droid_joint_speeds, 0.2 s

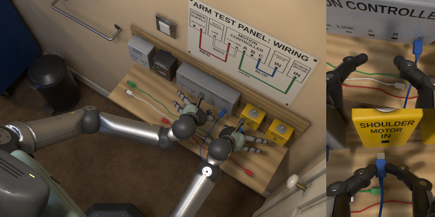R joints 21 1 -10 91 -5 -68 94, 724 -150 134, 68 8 -73, 18 -98 5, 9, tips 0 -14 144, 23 104 128, 0 13 146, -23 100 132. L joints 47 4 -68 81 47 -92 120, 682 9 174, 65 22 -73, 27 -96 -5, 38, tips 0 29 145, 23 -102 129, 0 -27 147, -23 -102 129. Torso joints 821. Base. Camera 227 -324 1395, 26 33 -91, 71 -70 -5

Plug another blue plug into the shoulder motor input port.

[0.03, -0.01, 0.03, -0.05, -0.02, 0.01, -0.01, 1.00, 0.000, 0.000, 0.000, 0.000, 0.000, 0.000, 0.000, 0.000, 0.000, 0.000, 0.000, 0.000, 0.00, 0.00, 0.00, 0.00, 0.00, 0.00, 0.00, 0.70, 0.000, 0.000, 0.000, 0.000, 0.000, 0.000, 0.000, 0.000, 0.000, 0.000, 0.000, 0.000, 0.000, 0.000, 0.000, 0.00]
